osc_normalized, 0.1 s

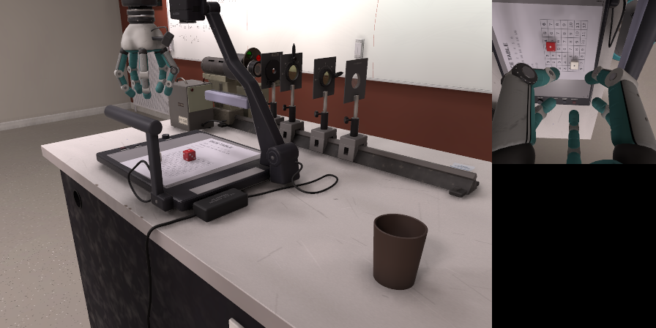R 514 -311 222, 0 1 -100, 9 100 1, 67, tips 0 -47 147, 37 -12 147, 23 31 147, -23 31 147, -37 -12 147. Camera -420 -603 379, 94 6 -35, 6 -100 -2

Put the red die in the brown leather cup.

[-0.014, -0.054, -0.043, -0.007, 0.002, -0.007, 0.28, 0.000, 0.006, 0.000, 0.000, 0.000, 0.000, 0.000, 0.000, 0.000, 0.000, 0.000, 0.000, 0.000, 0.000, 0.000]
